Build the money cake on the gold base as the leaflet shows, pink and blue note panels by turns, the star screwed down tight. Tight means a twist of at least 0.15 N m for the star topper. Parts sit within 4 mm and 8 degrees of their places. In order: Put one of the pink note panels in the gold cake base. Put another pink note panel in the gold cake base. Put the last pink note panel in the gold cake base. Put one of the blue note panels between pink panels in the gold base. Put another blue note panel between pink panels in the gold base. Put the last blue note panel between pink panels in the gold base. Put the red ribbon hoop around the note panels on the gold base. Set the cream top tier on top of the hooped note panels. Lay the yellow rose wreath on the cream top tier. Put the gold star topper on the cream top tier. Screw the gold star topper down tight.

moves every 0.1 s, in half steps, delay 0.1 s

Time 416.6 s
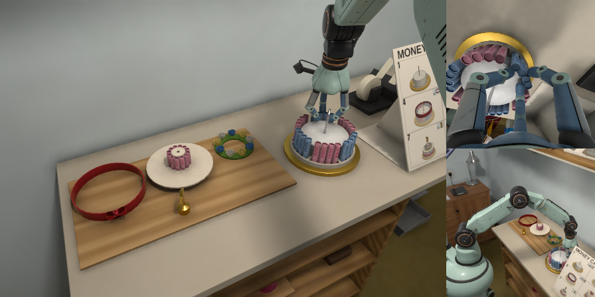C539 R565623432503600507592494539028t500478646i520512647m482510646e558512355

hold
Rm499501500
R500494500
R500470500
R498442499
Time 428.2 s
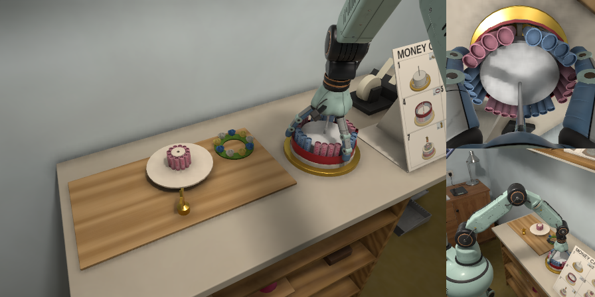C539 R562630417500600502464498593142t500408640i579544641m423544643e557508352

Rt500493496i506504495m491505493
hold
Ri502502498m498501498
Ri501501499
hold
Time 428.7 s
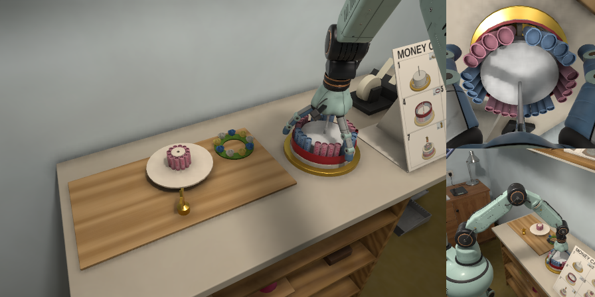C539 R562630417500600502464498593142t500400635i585549636m414549636e557507352

R500484500
R500456500
R499430497
R499414497
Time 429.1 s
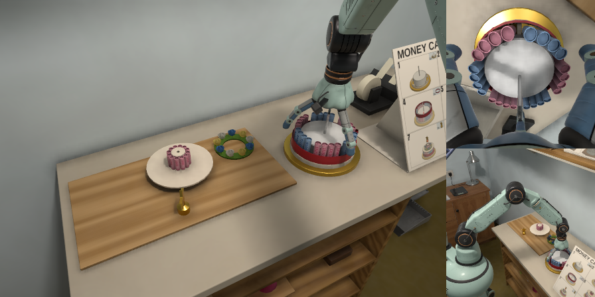C539 R562623417500600502464498593142t500400635i586549635m414549635e557505350

R486410497t500513509i490495508m509495508
R465414493
R435440486498504499500t500513508i490495508m510494508
R402476480497506501500t500510504i490494506m512493506
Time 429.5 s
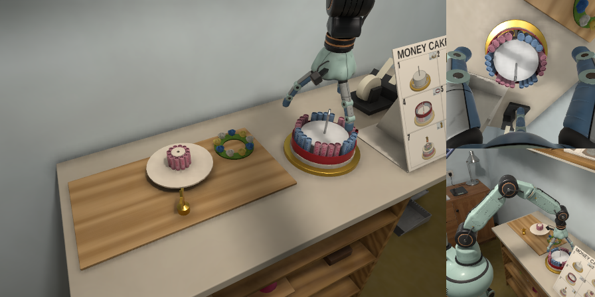C539 R557605416500600502464498593142t500412643i578545642m421546642e556495342

R383502477497508501500t500508503i489494504m512493504
R381516476500508500500t500506502i489494503m510494503
R379518477499506502500t500504501i489493501m511493501
R381520476499506502500t500504500i489494500m511494500
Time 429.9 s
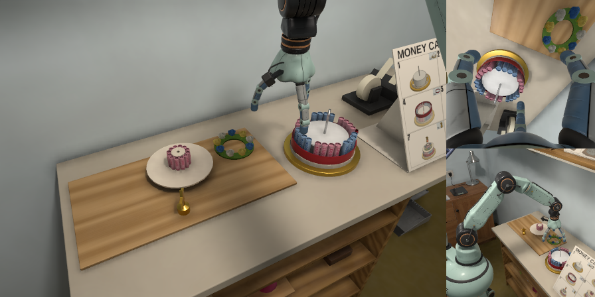C539 R532605411500600501470499595138t500421647i566538647m434538647e545494338

R379522477499506502500t500506500i490494500m510494500
R377520476499506502500t500509500i490494500m510495500
R379520477499506502500t500510500i490494500m510494500
R381520476499506502500t500509500i490494500m510494500
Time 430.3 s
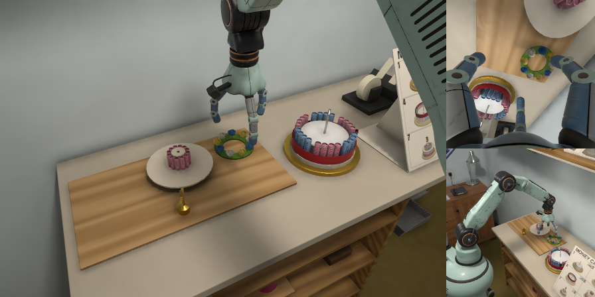C539 R505610406500600500475500597112t500430647i553531647m447531647e534498338

R381520476499506502500t500508500i491495500m509495500
R381520476499506502500t500509500i496498500m504498500
R391518479501506503500t500509500i497498500m503498500
R408516481501506503500t500510500
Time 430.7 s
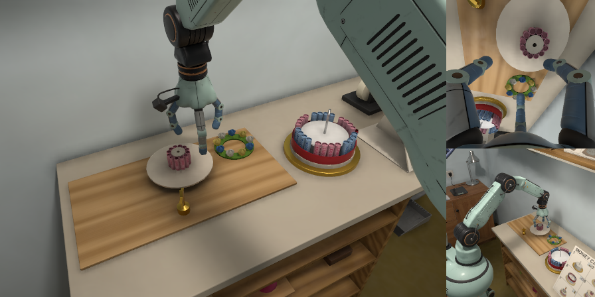C539 R479614401501600500479500598091t500441647i544526647m456525647e521505338

R439510488t500499500i497498500m503498500
R471504494t500501499i493496499m507496499
R496502500500500500500t500503499i499500500m501500500
Rt500504500i501501500m498501500
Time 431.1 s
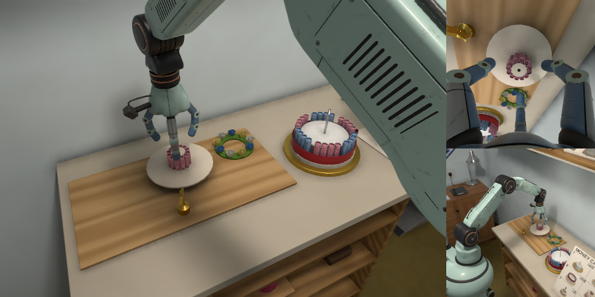C539 R468616398500600500481500598081t500446647i540523646m460523646e514510338

Rt500501500m497502500
R503510499t500502500i502501500m498501500
R507530499500498500500
R507544499500496500500
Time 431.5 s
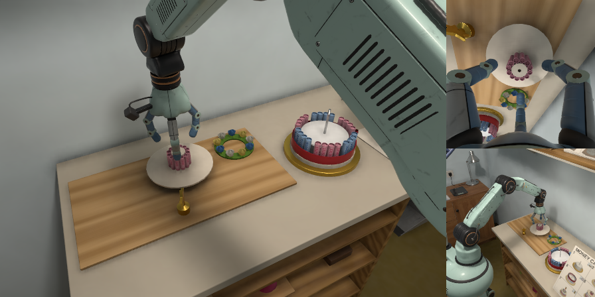C539 R469618398500600500481500598083t500449647i542524647m458524646e514510338

R502548501t500501500
R500536500t500512500i490494500m510494500
R500516500
Rt500512500i490494500m510494500
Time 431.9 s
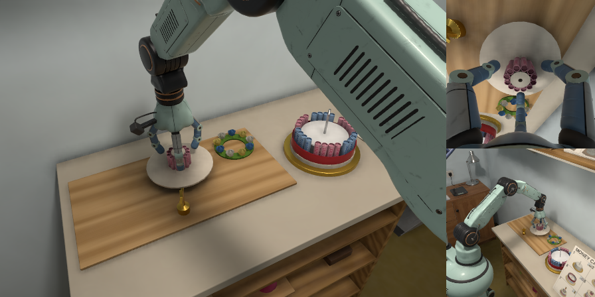C539 R469626398500600500480500598072t500456647i538522647m462522647e513515340

Rt500512500i489494500m511494500
Rt500512500i490494500m510494500
Rt500503499i496497499m504498499
Rt500504498i493496497m507496497
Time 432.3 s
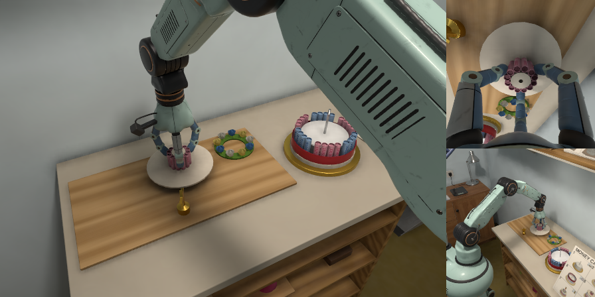C539 R469626398500600500480500598050t500468647i529517647m471517647e513515340

Rt500508496i489494495m511494495
R506488501t500508497m510494496
R516466504i490495497
R539448507500502500500
R570438514
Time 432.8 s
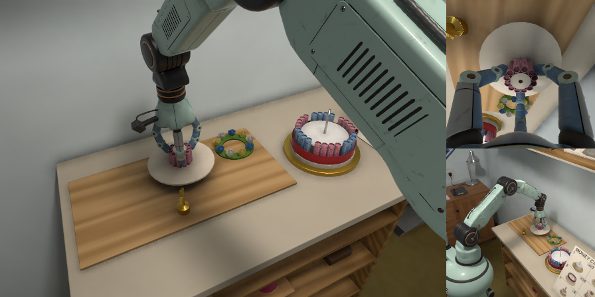C539 R471623399500600500480500598049t500468646i528516646m472516646e514512339

R590440518500502500500
R602442520500504500500
R609446521498504499500
R607450520498504499500
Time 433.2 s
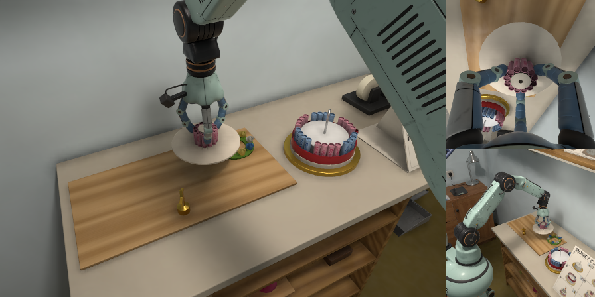C539 R489610402499600501482499598049t500468646i528516646m472516646e525501337

R609452521499504497500
R609454521501504498500
R610458522500504500500
R612460523498504499500
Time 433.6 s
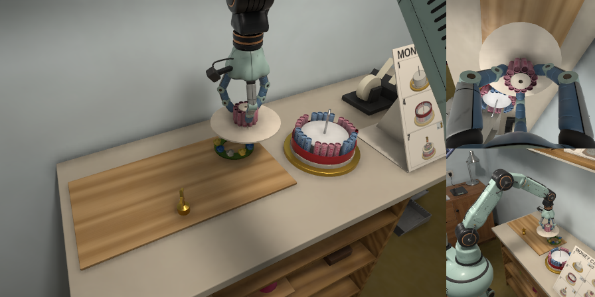C539 R513599407499600501485499599049t500468646i528516646m472516646e537493334

R614464524499504497500
R614468524501504498500
R614476524501504498500
R614484524t500507498i491494497
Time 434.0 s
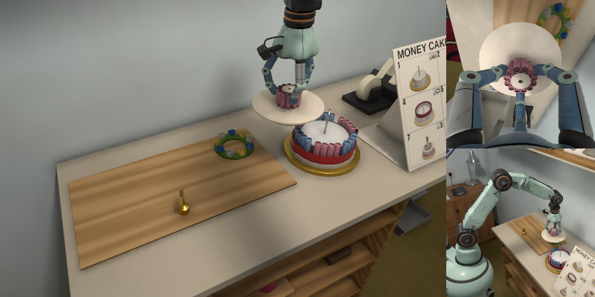C539 R538592412499600500487500599049t500468646i528516646m472516646e548489334

R602494520499502497500
R579504517
R549510510
R520512504
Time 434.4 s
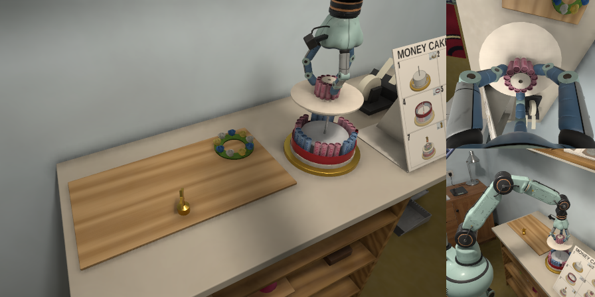C539 R560590416500600500489500599049t500468646i528516646m472516646e556490337

R504510500
R498506499
hold
R500500500500502500500
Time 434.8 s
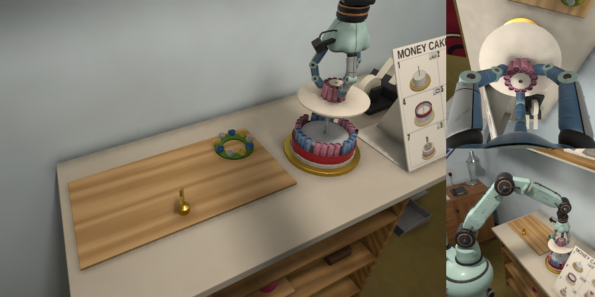C539 R562592416500600500489500599049t500468646i528516646m472516646e557491338

R500500500
hold
R500504500
R500512500502500501500
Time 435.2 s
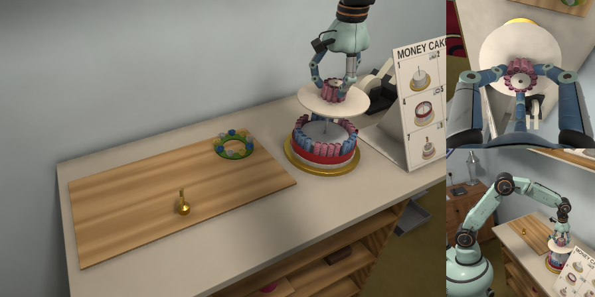C539 R562592416500600500490500600049t500468646i528516646m472516646e557491338

R500518500
R500518500
R500514500
R500506500
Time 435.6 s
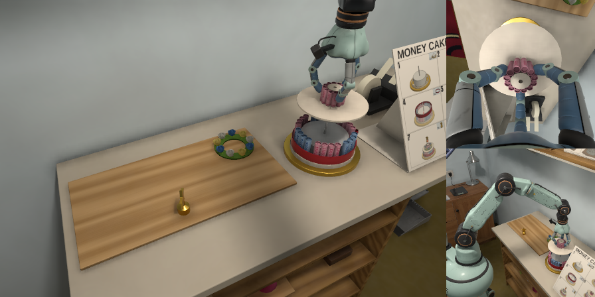C539 R562595417500600501490499600049t500468646i528516646m472516646e557492338

hold
hold
R500518500
R500538500
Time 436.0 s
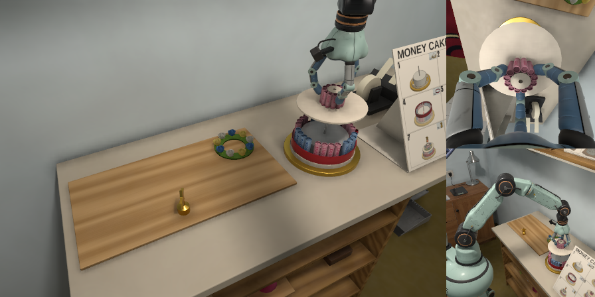C539 R562596417500600501490499599049t500468646i528516646m472516646e557492339

R499550502
R500556500
R500550500m508494497
R500542500501502503500
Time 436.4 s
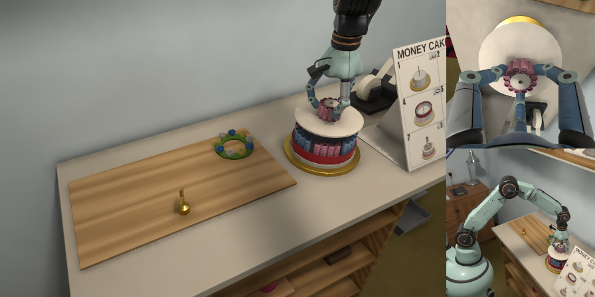C539 R562608417500600501490499599048t500467646i528516646m472516646e557496343

R500530500
R501520498500500500500
R500508500
hold
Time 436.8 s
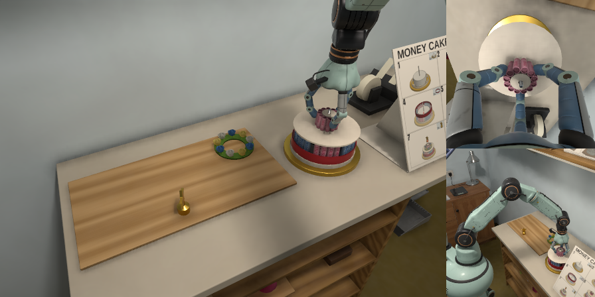C539 R562613417499600501491499600049t500467646i528516646m472516646e557499345

R500500500
hold
Rt500506499i493496498m506496498
Rt500502500i498499500m502499500
Rt500499500i501501500m499501500
Rt500497500i503502500m497502500
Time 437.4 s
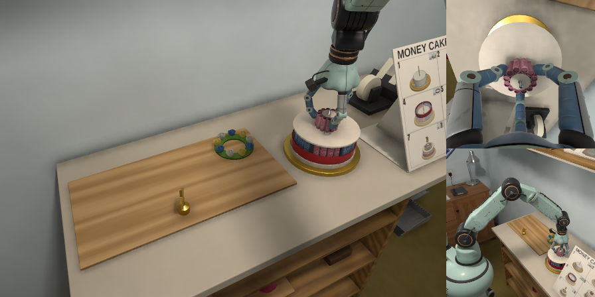C539 R562614417499600501491499600050t500467646i528516646m471516646e557499346

Rt500495500i504502500m496502500
Rt500488500i511506500m490506500
Rt500490500i509505500
hold
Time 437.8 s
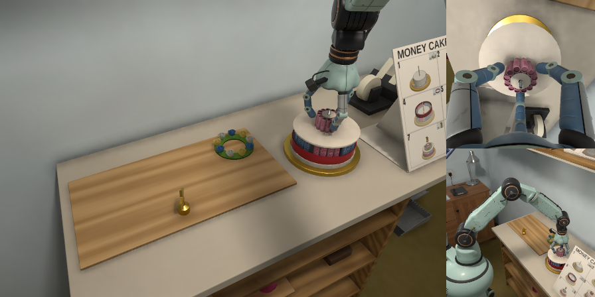C539 R562614417499600501491499600066t500458646i535520646m465520646e557499346

hold
hold
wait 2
R500494500
R498472499
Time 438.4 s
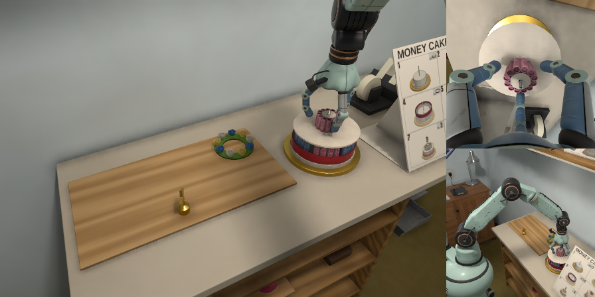C539 R562614417499600501491499600075t500454646i539523646m460523646e557499346

R489450499t500494500i506503500m495503500
R461442502500494500500t500482500i516509500m484509500
R429448506500488500500t500472500i525514500m476514500
R401480507500486500500t500478500i520512500m480512500
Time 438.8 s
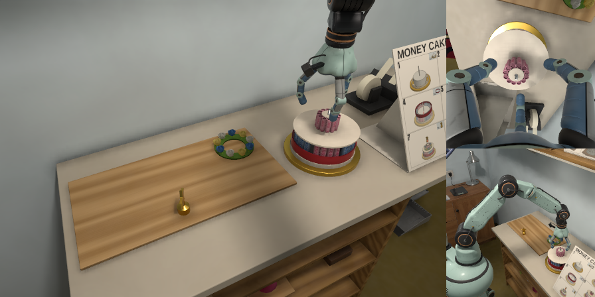C539 R557603417499600501488499599097t500443647i549528647m451528647e556495342

R385512508500486500500
R380528509498482499500t500496500
R380534509498478499500
R381536507500478500500
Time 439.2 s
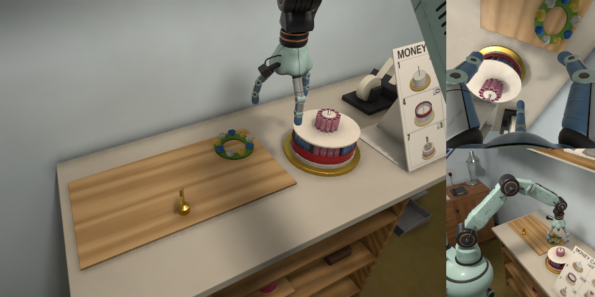C539 R532605419500600500475500597133t500425647i565537647m436537646e546498343

R386538506502478501500
R400550506501478503500
R422560506499480502500
R450562505500484500500
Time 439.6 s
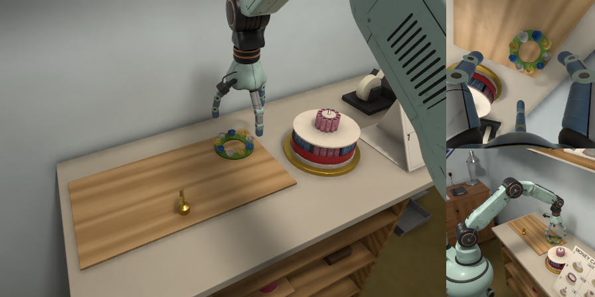C539 R509615420500600500460500591134t500425647i565537647m435537646e534508347

R474556502502490501500
R493532501
hold
hold
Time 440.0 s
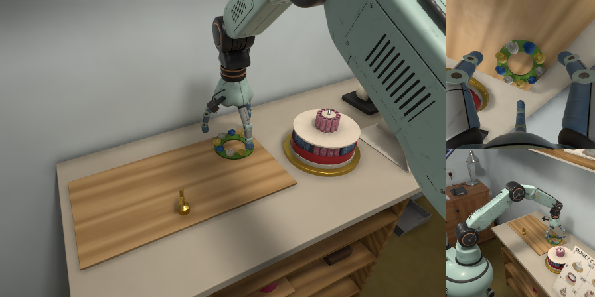C539 R504625421500600500454500589134t500425647i565537647m435537646e530516351

hold
R500522500
R498544499
R498552499
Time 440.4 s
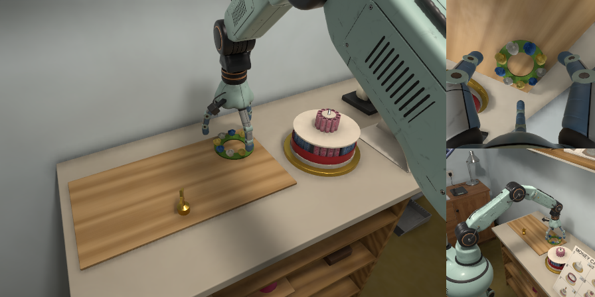C539 R504628420500600500454500589134t500425647i565537647m435537646e530517351

R498544499t500507500i495497500m505497500
R501528498t500513500i490494500m511494500
Ri490494500m511494500
Rt500507500i490494500m510494500
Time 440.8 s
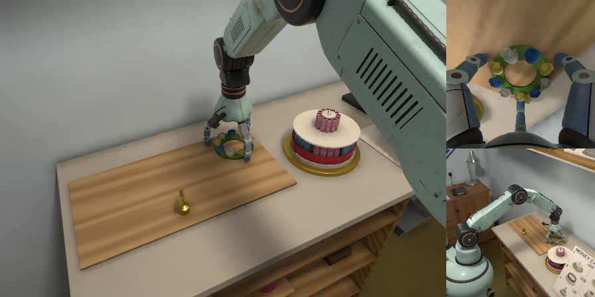C539 R503636420500600500454500589117t500434647i558533647m443533647e528522354

Rt500501500i496498500m500499500
Rt500496501i496498501m504498501
Rt500501501i492496501m509496501
Ri491495501m510495501
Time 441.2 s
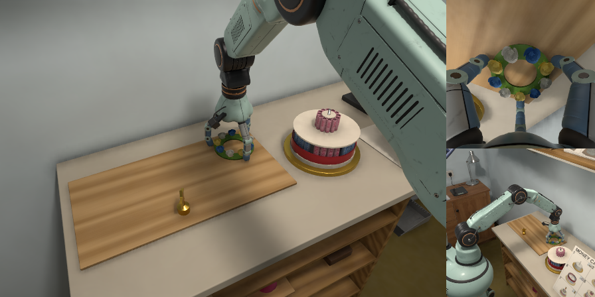C539 R504636420500600500454500589113t500433647i555531647m445531647e528522354

R500496500t500507500i488494500m513493500
R507476499m512494500
R519452499500504500500
R542430497500514500500
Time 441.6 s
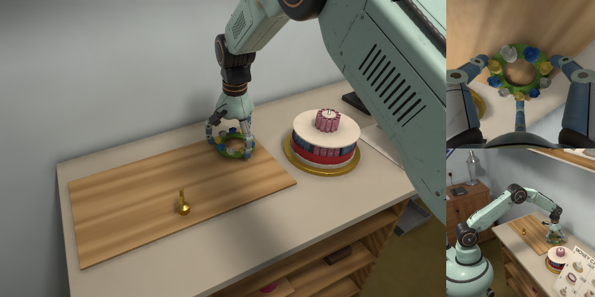C539 R505632420500600500454500589110t500434647i554530647m446530647e529520353

R564418495500526500500
R579414496500532500500
R587420494498532499500
R596424494498534499500
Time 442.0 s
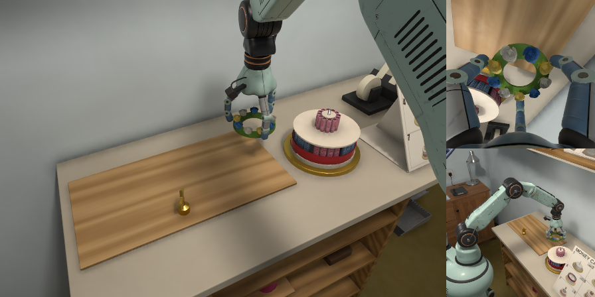C539 R519615419500600501472499596110t500434647i554530647m446530647e536507348

R600434494498534499500
R607448493498532499500
R610468492498530499500
R610488492498532499500
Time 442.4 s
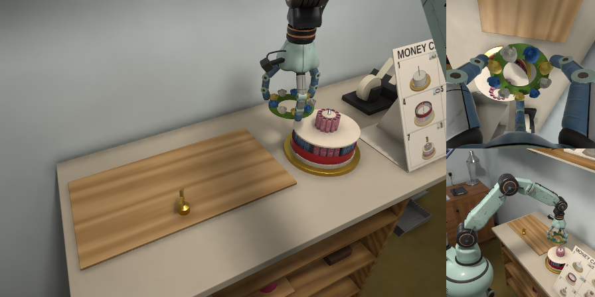C539 R542602418499600500497500600110t500434647i554530647m446530647e547497342

R600504494500530500500
R574518496501518498500
R544524498499506497500
R519518499
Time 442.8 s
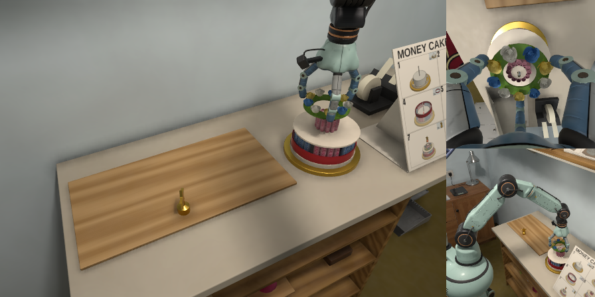C539 R561603416500600500515500599110t500434647i554530647m446530647e556495341

R504508500500500500500
hold
R500500500
R500500500i488496500m512495500
R501506503500498500500
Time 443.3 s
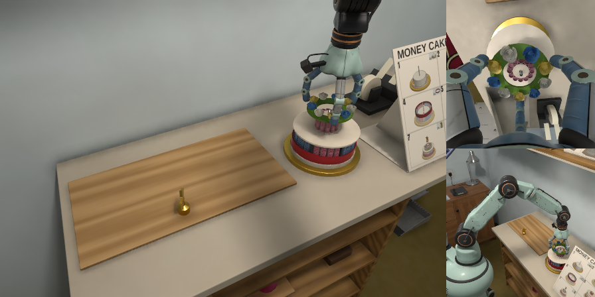C539 R562605416500600500515500599110t500434647i554530647m446530647e557496342

R503516504500496500500
R501522503
R499526502
R500536500
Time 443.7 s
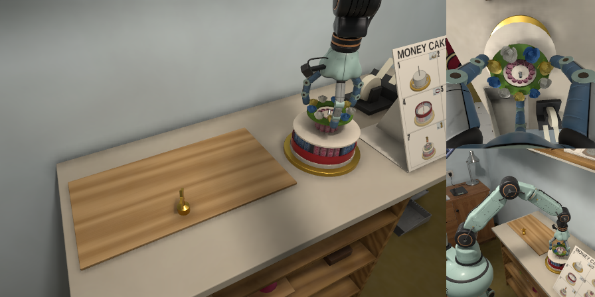C539 R562608417500600500513500599110t500435647i554530646m446530646e557497344

R500542500
R499534502
R500524500
R500512500
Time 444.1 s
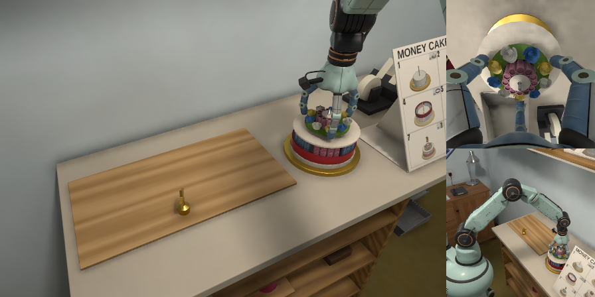C539 R562616417500600500513500599110t500435647i554530646m446530646e557501347

hold
R500500500
hold
Rt500504501i491497501m509497501
Rt500501500i497499500m503499500
Rt500499500i501501500m499501500
Rt500497500i503502500m497501500
Rt500495500i504502500m496502500
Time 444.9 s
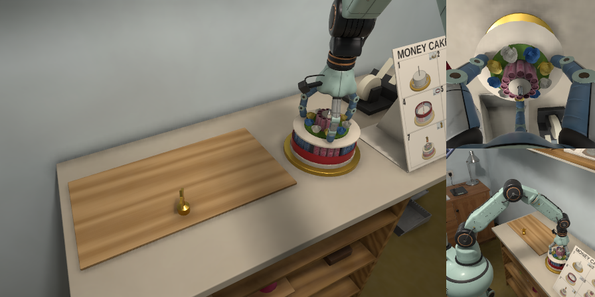C539 R562617417500600500513500599113t500433647i555531646m445531646e557501347

Rt500489500i512507500m488507500
Rt500492500i510506500m490507500
Rt500496500i506504500m494505500
hold
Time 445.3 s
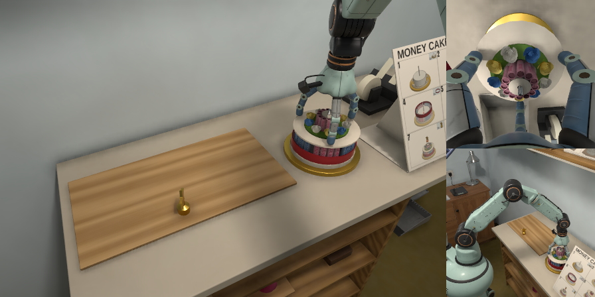C539 R562617417500600500513500599137t500423647i566538646m434538646e557501347

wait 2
R500498500
R500496500
R500480500
R499464497
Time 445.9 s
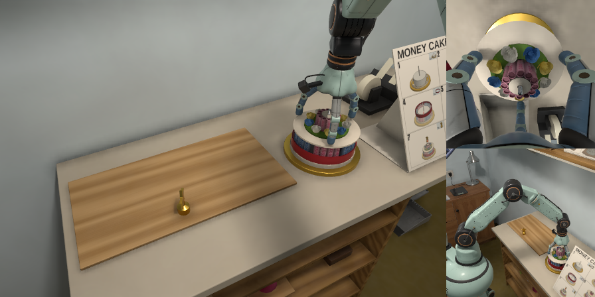C539 R562617417500600500513500599137t500424647i566538647m434538646e557501347

R494450490
R485444476500496500500t500506500i495497500m505497500
R467442451500480500500t500512500i489494500m511494500
R447444425498464499500t500511500m510494500
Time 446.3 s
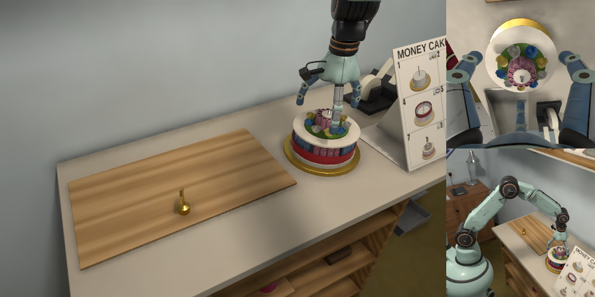C539 R561607415500600500512500599134t500425647i565537647m435538647e556495342

R427462416498462499500t500508500i490494500m510494500
R408484418500466500500i490494500m510494500
R397504425498468499500t500504500i490494500m510494500
R392516434497466501500t500505499i490494500m510494500
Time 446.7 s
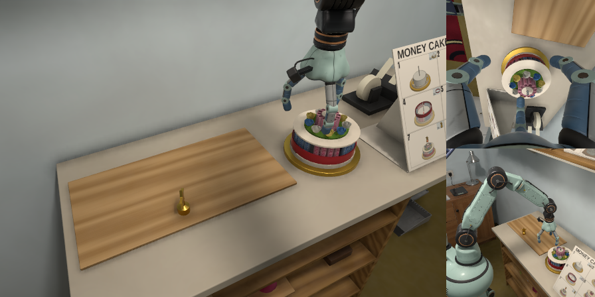C539 R546599398500600501486499599106t500437647i552530647m448530647e550484327

R387524440497456501500t500508499i490494500m510494500
R385526444499446502500t500509500i490494500m510494500
R387528449499444502500t500509500i496498500m504498500
R386532451499446502500t500509500i496498500m504498500
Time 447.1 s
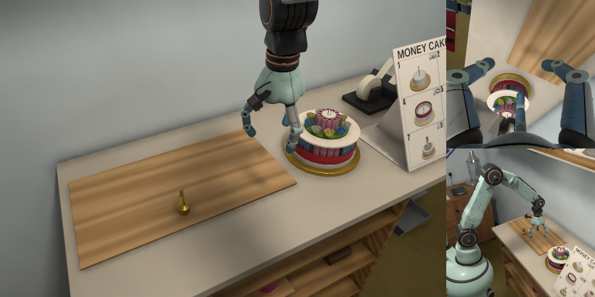C539 R521603385500600500455500589082t500445646i540523647m460523647e541482321

R386534454499450502500t500510500
R384536455499454502500t500501500i495497499m505497499
R385536456499456502500t500504499i490495498m510494498
R387536457499458502500t500502500i498499500m501499500
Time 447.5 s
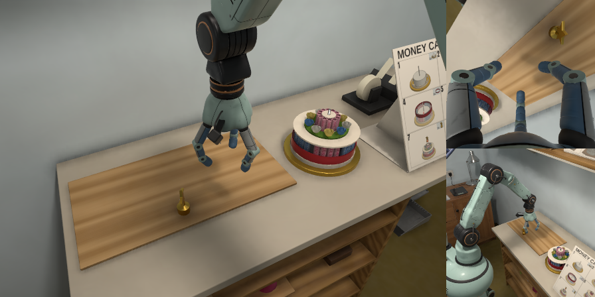C539 R496610374500600500425500566069t500456647i536521647m464521646e530486321

R404530463499464502500t500507500i496498500m503498500
R425524472499472502500t500502500i505503501m495503501
R458514485501486503500t500501500
R487504495
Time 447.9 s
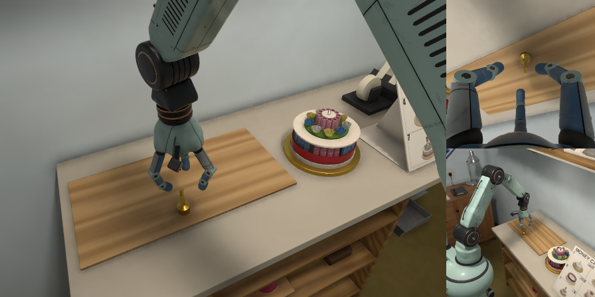C539 R475617366501600500410501543060t500460646i532518646m468518646e519492322

R500500500500500500500
hold
hold
R500522500499496502500
